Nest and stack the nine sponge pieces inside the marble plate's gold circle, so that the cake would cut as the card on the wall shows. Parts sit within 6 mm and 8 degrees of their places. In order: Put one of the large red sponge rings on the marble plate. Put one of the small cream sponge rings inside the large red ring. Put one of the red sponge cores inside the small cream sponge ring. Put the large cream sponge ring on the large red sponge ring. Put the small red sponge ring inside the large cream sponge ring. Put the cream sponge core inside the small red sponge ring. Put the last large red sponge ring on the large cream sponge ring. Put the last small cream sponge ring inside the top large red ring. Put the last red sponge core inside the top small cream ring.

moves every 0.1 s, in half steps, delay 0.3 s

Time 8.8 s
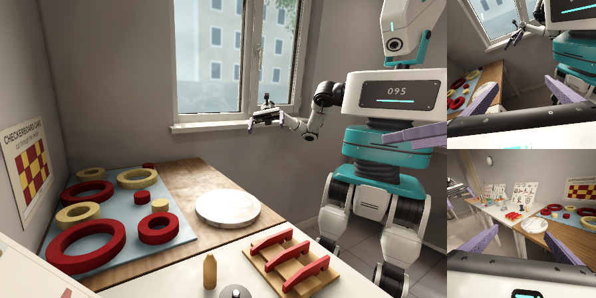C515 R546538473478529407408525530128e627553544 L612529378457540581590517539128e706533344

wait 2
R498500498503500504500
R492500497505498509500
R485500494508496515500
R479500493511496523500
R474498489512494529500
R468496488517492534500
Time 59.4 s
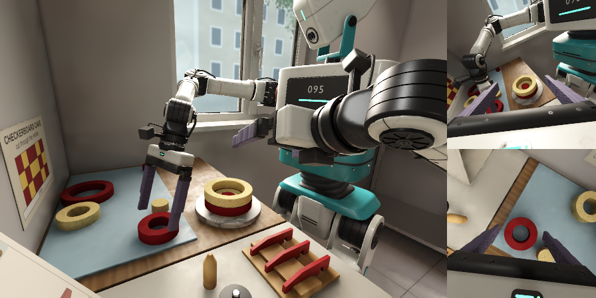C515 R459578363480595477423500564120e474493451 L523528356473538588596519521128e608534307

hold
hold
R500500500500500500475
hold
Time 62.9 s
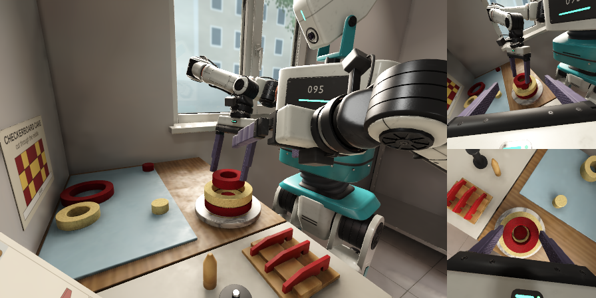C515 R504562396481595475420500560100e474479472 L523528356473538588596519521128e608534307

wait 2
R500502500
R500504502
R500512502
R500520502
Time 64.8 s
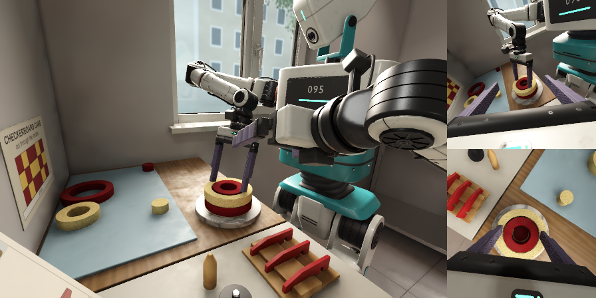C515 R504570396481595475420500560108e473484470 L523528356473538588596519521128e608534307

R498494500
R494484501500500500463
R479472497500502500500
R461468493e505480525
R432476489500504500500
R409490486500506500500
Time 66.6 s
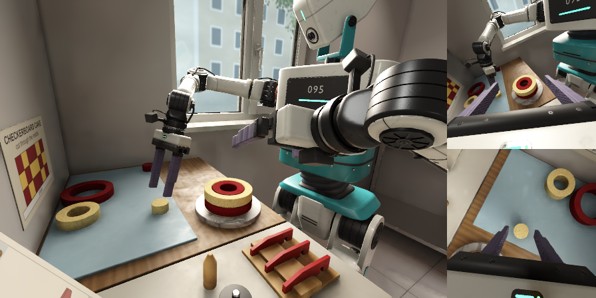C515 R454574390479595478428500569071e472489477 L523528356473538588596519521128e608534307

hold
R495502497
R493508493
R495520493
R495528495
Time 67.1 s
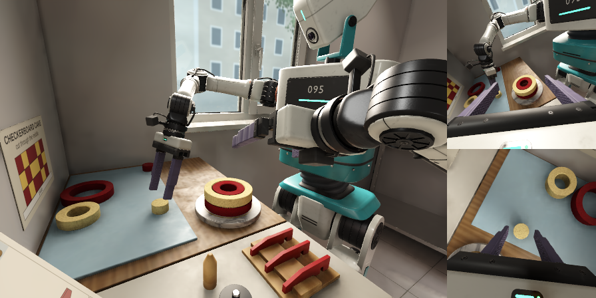C515 R454575390478595478428500569071e472490477 L523528356473538588596519521128e608534307

R497526496
R500522498
R500514500
hold
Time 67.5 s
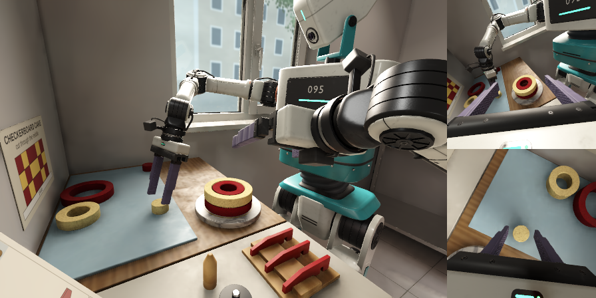C515 R453579388478595478428500569071e472491475 L523528356473538588596519521128e608534307

R500500500
R500500500500500500476
hold
hold
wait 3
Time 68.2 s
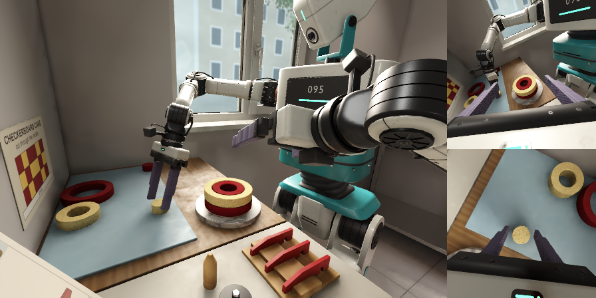C515 R452582388478595478428500569071e472493474 L523528356473538588596519521128e608534307

hold
R500502500500500500497
R500502500500500500497
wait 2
R500496500
R500486500
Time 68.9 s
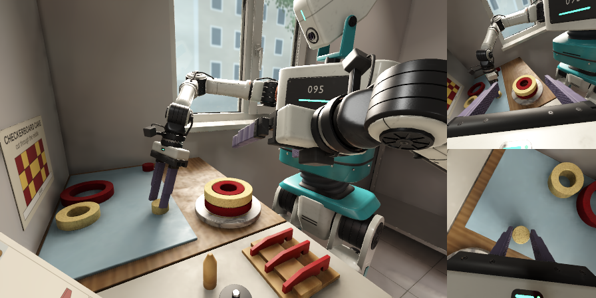C515 R452582388478595478428500569049e472493474 L523528356473538588596519521128e608534307

R500466500
R504448501
R516436502
R533430506e506466515
R560436512e508462515
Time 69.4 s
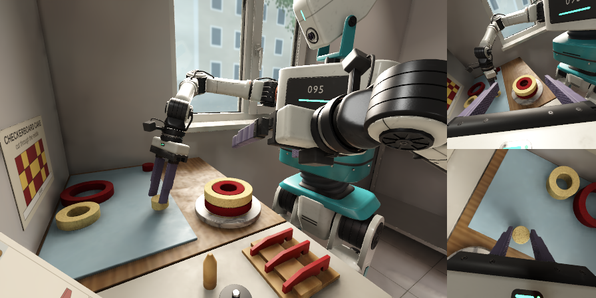C515 R453577388478595478428500569049e472492475 L523528356473538588596519521128e608534307

R585448515e508466513
R601468517e506476503
R607486518502498498500e504484497
R609496517e502484488
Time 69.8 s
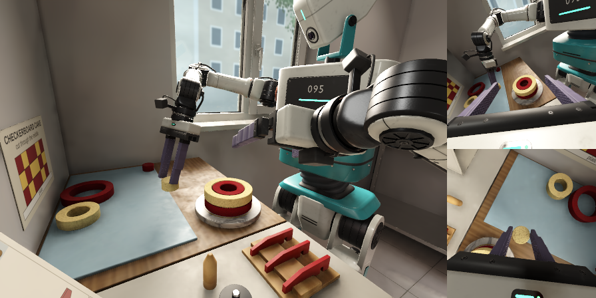C515 R463562390478595477428500569049e473484478 L523528356473538588596519521128e608534307

R607500518e503482475
R599502517e504482467
R587504514
R560506510
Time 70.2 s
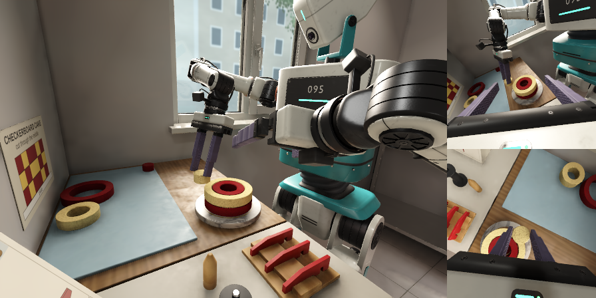C515 R487559393478595477427500569049e474480478 L523528356473538588596519521128e608534307

R533510506
R514514502
R504516501
R500512500
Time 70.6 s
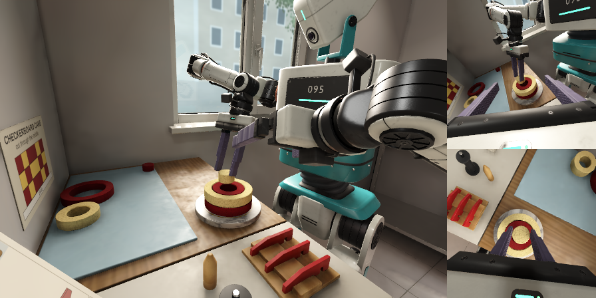C515 R503560396478595478427500569049e475477471 L523528356473538588596519521128e608534307

hold
hold
R500500500
hold
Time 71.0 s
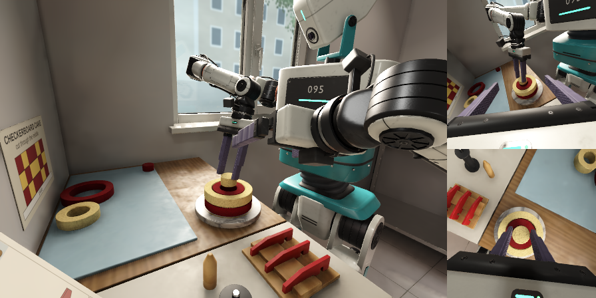C515 R504562396479595478427500569049e475478469 L523528356473538588596519521128e608534307

hold
R500502500
R500506500
R500514502
R502520502
R502524502
R500526500
R500522500
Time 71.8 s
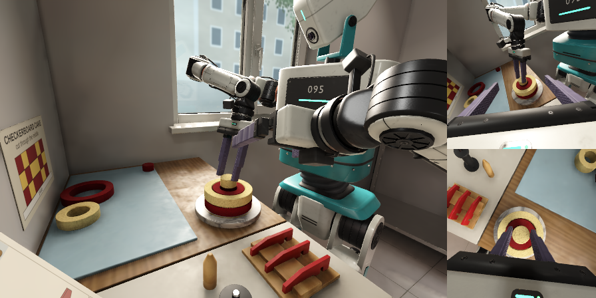C515 R504564396479595478427500569049e474479469 L523528356473538588596519521128e608534307

R500514500
R500506500
R500502500500500500508
hold
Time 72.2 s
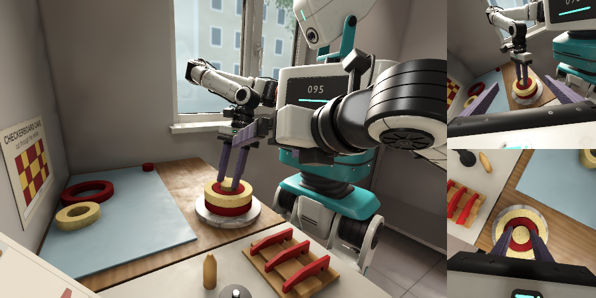C515 R504569396479595478427500569049e473482467 L523528356473538588596519521128e608534307

hold
hold
hold
hold
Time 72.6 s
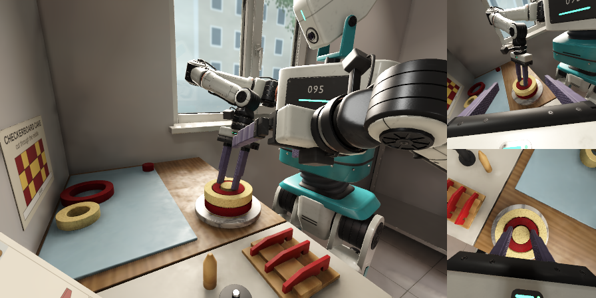C515 R504570396479595478427500569049e473483467 L523528356473538588596519521128e608534307

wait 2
R498494500
R494484501500500500489e503488508
R480472505498502500500e505480525
R461466509498506502500
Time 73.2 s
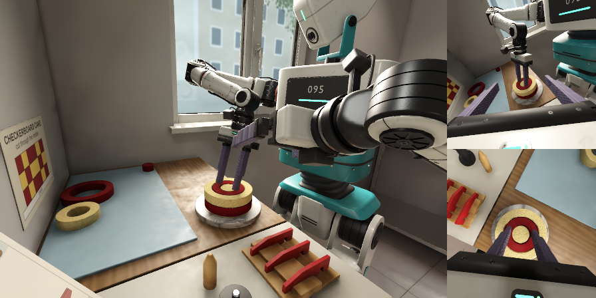C515 R504570396479595478427500569057e473483467 L523528356473538588596519521128e608534307

R433476515500512502500
R408490521500516502500
R394498524498518502500
R390500525498518502500
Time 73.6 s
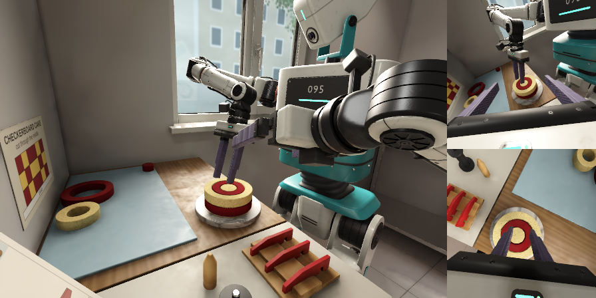C515 R501566397478595477428500569046e474480473 L523528356473538588596519521128e608534307

R390500525499518504500e507512550
R392498525499518504500e507508539
R392498523499518504500e506508527
R392500525499518504500e504508518
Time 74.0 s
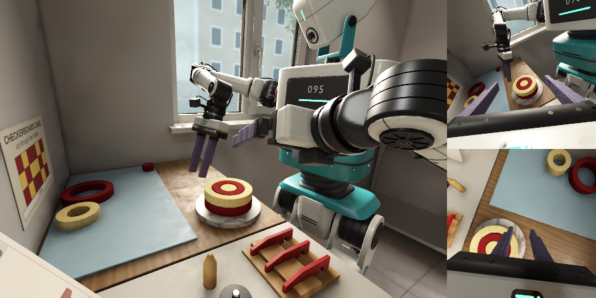C515 R477563403474595480438500579046e475483487 L523528356473538588596519521128e608534307

R390500525499518504500
R392500525499518504500
R392498525499518504500
R392498525499518504500
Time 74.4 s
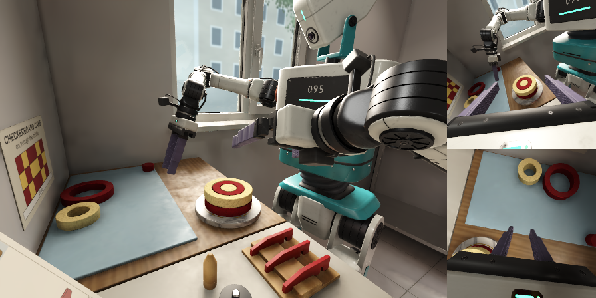C515 R453563409470594483450499586046e477485494 L523528356473538588596519521128e608534307

R392500525499518504500
R392500523499518504500
R392500523499518504500e491500467
R394504522499518504500
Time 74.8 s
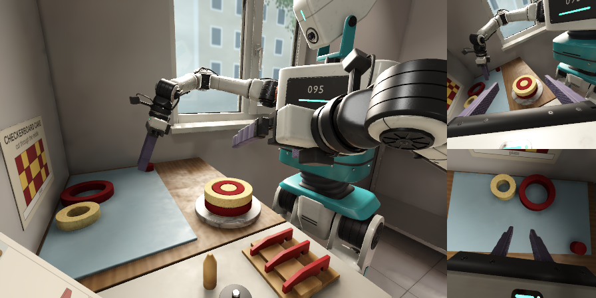C515 R429563415466593487462499593046e476488494 L523528356473538588596519521128e608534307

R398514522499518504500
R410526518499516504500
R435536513499510504500
R462540505499506504500
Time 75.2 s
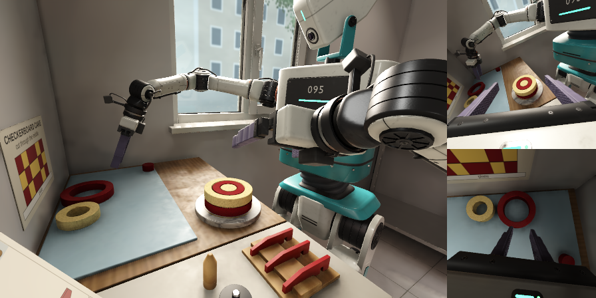C515 R405564421463592491476500597046e474489487 L523528356473538588596519521128e608534307

R484534502
R496524499
R498512498
hold
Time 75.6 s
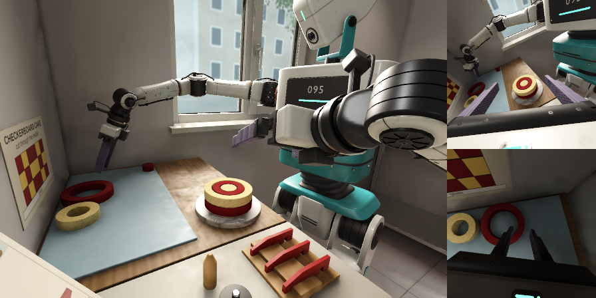C515 R390571425461592493484500599046e472494478 L523528356473538588596519521128e608534307

hold
R495504497
R487508496
R481516493
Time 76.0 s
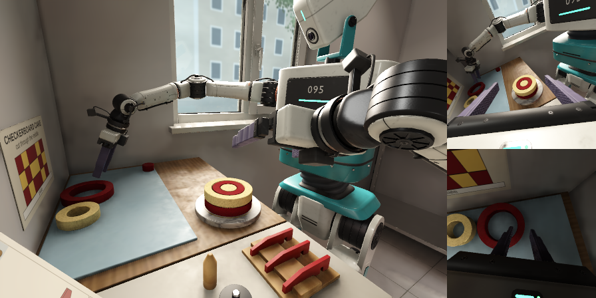C515 R389574425460591493484500599046e472496478 L523528356473538588596519521128e608534307

R479526493
R485536496
R494538499
R500532498
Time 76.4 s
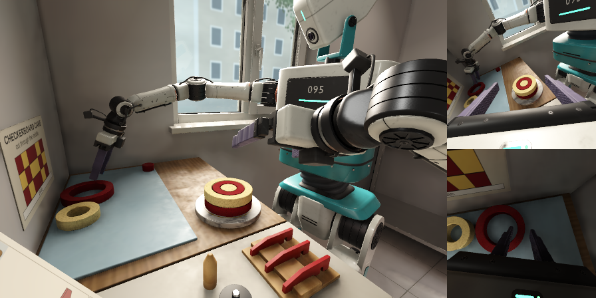C515 R387576424460591494484500599046e471498474 L523528356473538588596519521128e608534307

R500522500
R500512500
hold
hold
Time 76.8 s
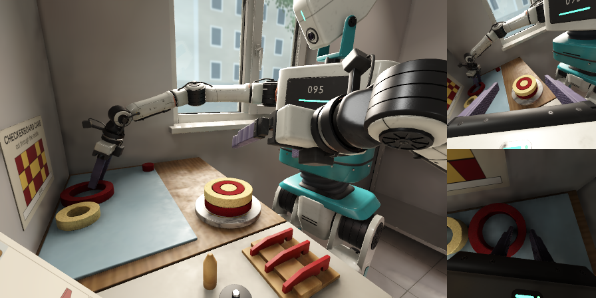C515 R385585424460591493484500599046e471503470 L523528356473538588596519521128e608534307

R500500500500500500475
hold
hold
hold
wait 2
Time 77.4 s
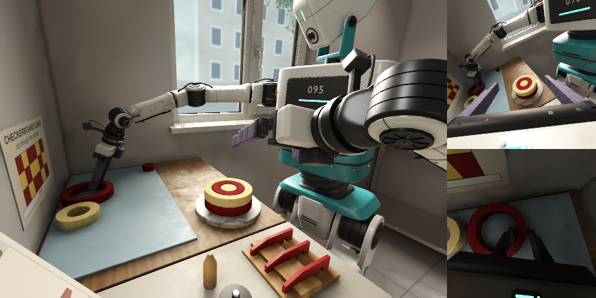C515 R385586424460591493484500599046e471504470 L523528356473538588596519521128e608534307

hold
R500500500500500500495
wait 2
R500494500
R500486500
R500466500
R504448499
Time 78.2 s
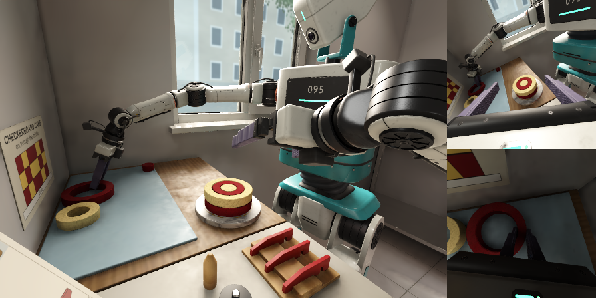C515 R385586424460591494484500599025e471504470 L523528356473538588596519521128e608534307

R522434495500494500500
R541430492500488500500
R565436489500482498500
R586446482500474498500e513462569
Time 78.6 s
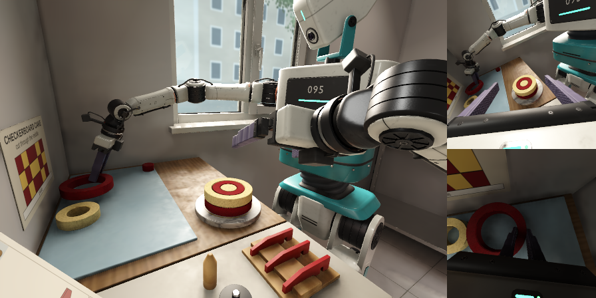C515 R386577423460591494484500599025e471500472 L523528356473538588596519521128e608534307

R602464478500470498500e517468568
R610482479500468498500 L500500500
R610496479500466498500
R612500479500466498500
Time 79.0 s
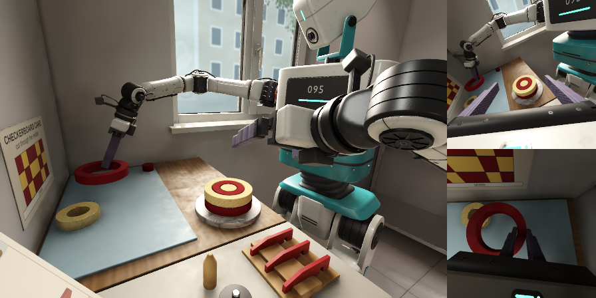C515 R401563420461591487468500595025e473491485 L523528356473538588596519521128e608534307

R612500479500466498500
R612500477500466498500
R612502477500468498500
R612502479500468498500e508494515
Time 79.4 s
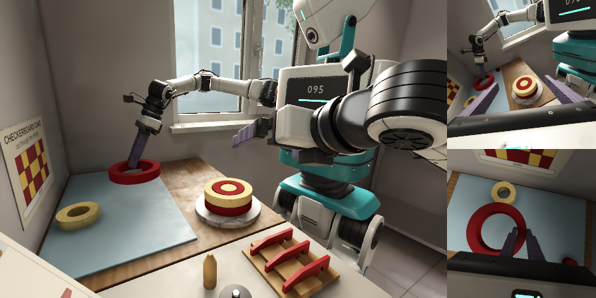C515 R426562415465591478445499583025e477489498 L523528356473538588596519521128e608534307

R614500478500466498500e506496511
R614500478500466498500e503500506
R612502481502466498500e499496496
R612502479502466498500e495494493
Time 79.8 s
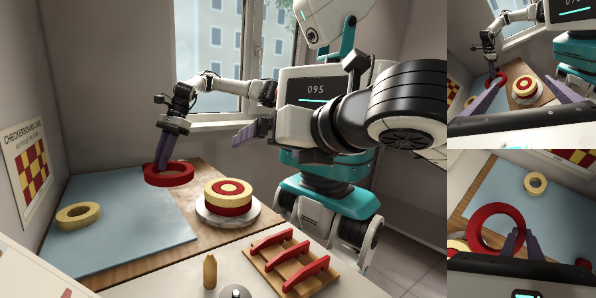C515 R451562410471591470426499567025e480489503 L523528356473538588596519521128e608534307

R608502481499468496500e496494482
R599502483500472498500
R575504486500478498500
R547506492500486498500
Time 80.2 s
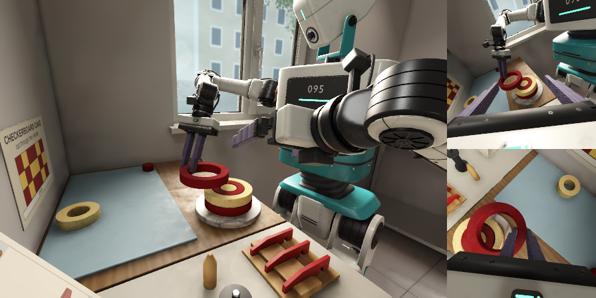C515 R475562405480591464411499546025e479488503 L523528356473538588596519521128e608534307

R524512497500492498500
R508514499
R500512500
R498508500
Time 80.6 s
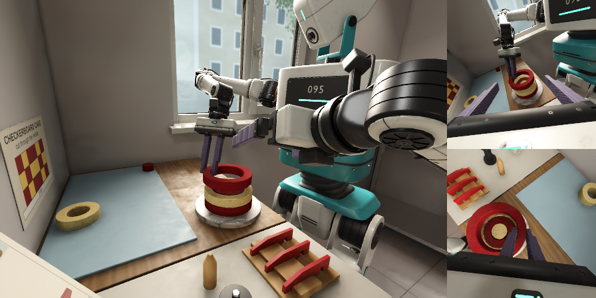C515 R490563402486591462406499533025e478487498 L523528356473538588596519521128e608534307

hold
R500500500
hold
hold
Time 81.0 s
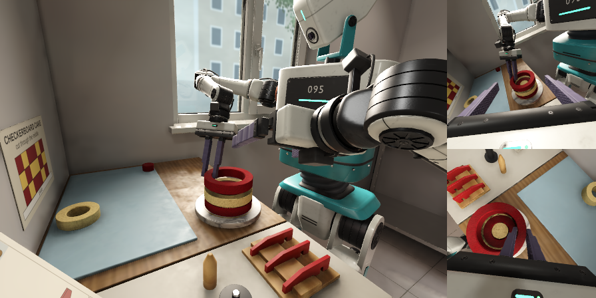C515 R490566402487591462405500532025e477488498 L523528356473538588596519521128e608534307

R502502498
R502506498
R500510498
R500512500
R502510500
R502504500500500500514
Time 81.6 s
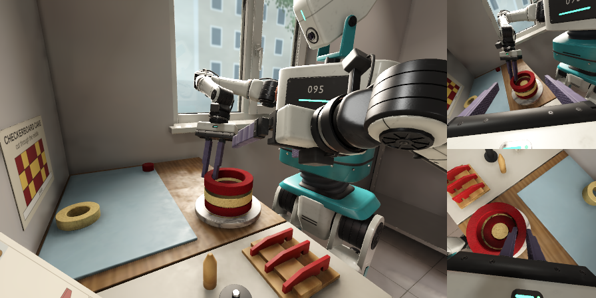C515 R490567401487591462405500533025e477489497 L523528356473538588596519521128e608534307

R500500500500500500512
hold
R500500500
hold
hold
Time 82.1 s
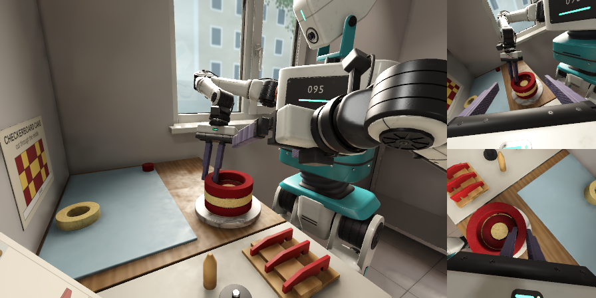C515 R490569401487591462405500532025e477489497 L523528356473538588596519521128e608534307

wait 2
R500494500
R498484500
R498468500
R494454497500502500540
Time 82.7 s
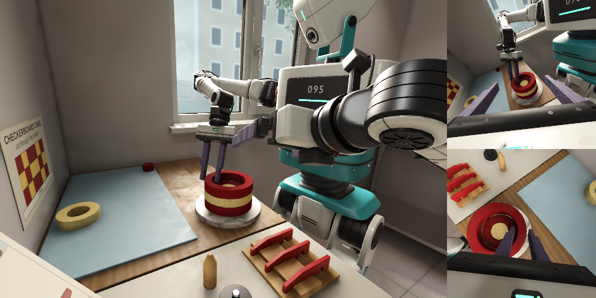C515 R490569401487591462405500532037e477489497 L523528356473538588596519521128e608534307

R475452491500506500540e505476505
R449460485500512500540
R424478478500518500540
R405494472498520500540
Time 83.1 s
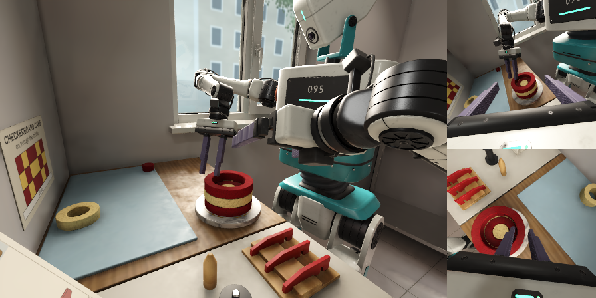C515 R489562401486591462406500533037e478487498 L523528356473538588596519521128e608534307

R395500468498522500533
R393498468498524502500e491492463
R393498468498524502500e490492459
R391498468498524502500e490498453
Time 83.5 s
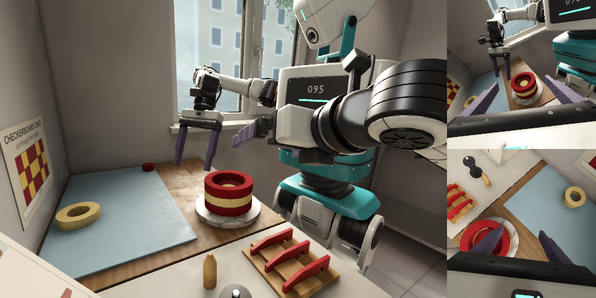C515 R474556397482591463410500544108e477485496 L523528356473538588596519521128e608534307

R391502468498524502500e491498447
R393504468499526504500
R395510468499524504500
R395520468498524502500
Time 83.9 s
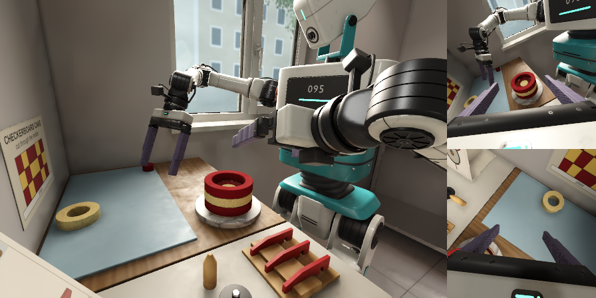C515 R449556390476591467420500560120e475484487 L523528356473538588596519521128e608534307

R395530470498524502500
R399538471499522504500
R412544474499520504500
R424546478499518504500
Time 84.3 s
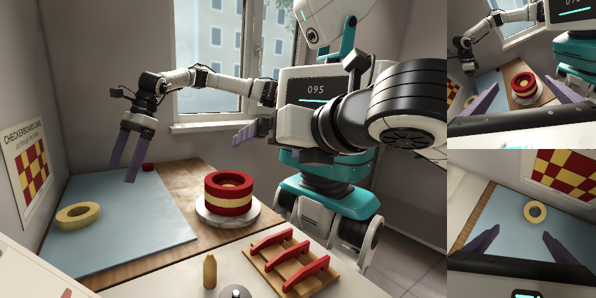C515 R426559384469591471432500574120e473486473 L523528356473538588596519521128e608534307

R449544485498512502500
R475540493
R490528497
R498516498
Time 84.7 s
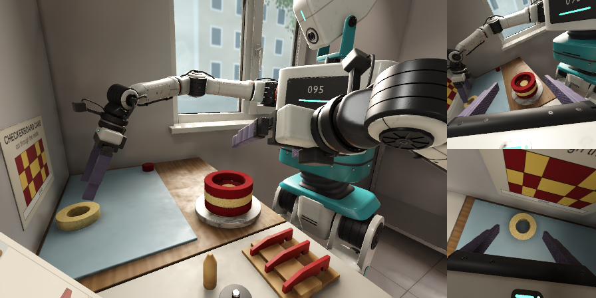C515 R406568378464590476445500583120e473495455 L523528356473538588596519521128e608534307

R500508500
hold
hold
hold
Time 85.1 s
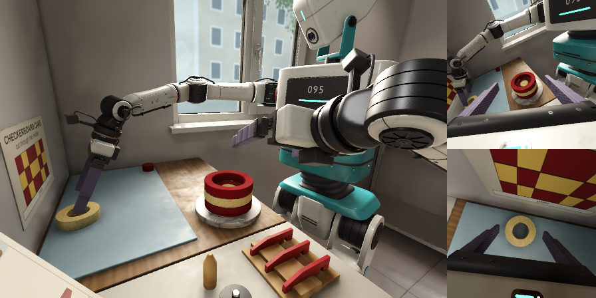C515 R403574378464590476446500584120e474499451 L523528356473538588596519521128e608534307

R493502495
R488506489
R490516489
R493524491
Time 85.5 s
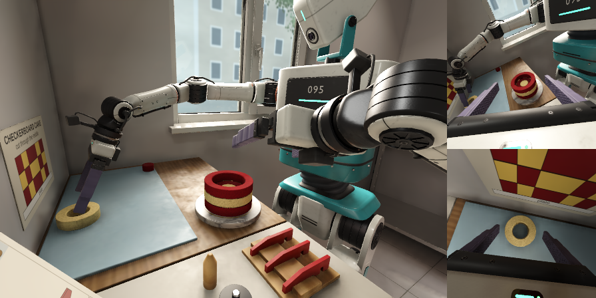C515 R403574378463590476446500584120e473499451 L523528356473538588596519521128e608534307

R493528495
R498526498
R500516498
R500508500
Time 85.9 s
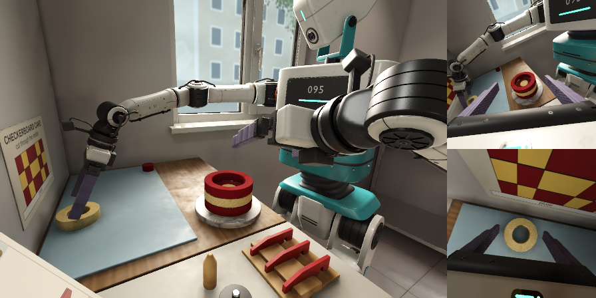C515 R400578375464590476446500584120e475503446 L523528356473538588596519521128e608534307

hold
hold
hold
R500500500500502500475
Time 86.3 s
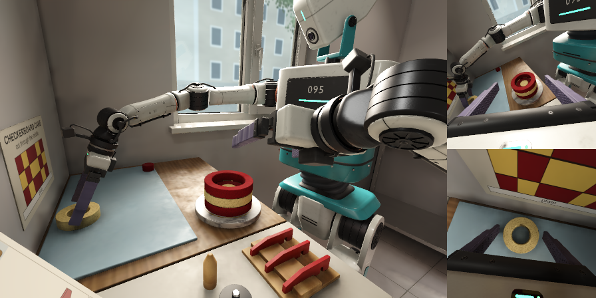C515 R400582375463590476446500584120e476505445 L523528356473538588596519521128e608534307

hold
hold
hold
hold
hold
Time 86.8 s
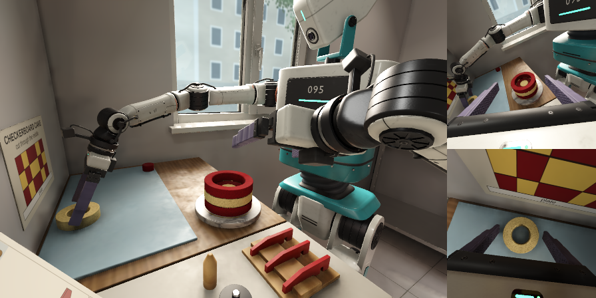C515 R400582375463590477447500585120e476505445 L523528356473538588596519521128e608534307

hold
hold
R500500500500500500497
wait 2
R500494500
R500486500
R500466500
R504448501
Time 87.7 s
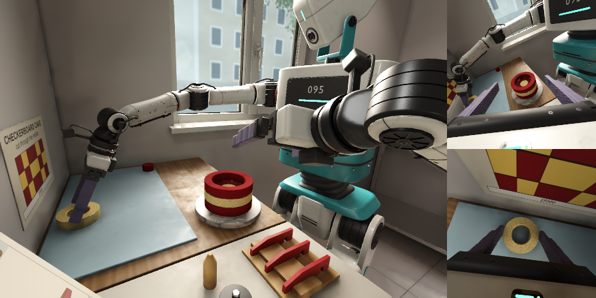C515 R400582375463590477447500585098e476505445 L523528356473538588596519521128e608534307

R519434506
R540430509500502500500
R562430514500504500500e492430560
R581436519500506500500e496430563
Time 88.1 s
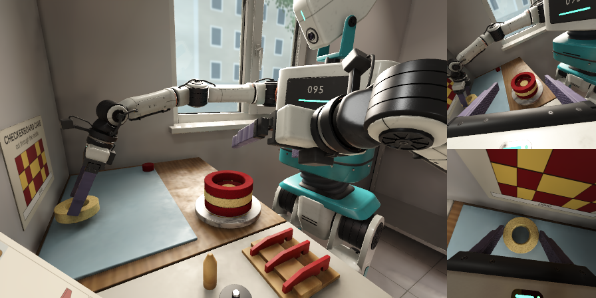C515 R401575375463590477447500585098e475501447 L523528356473538588596519521128e608534307

R592444522500508498500e500444559
R596452523502508498500
R600466523502508498500
R606484524502508498500
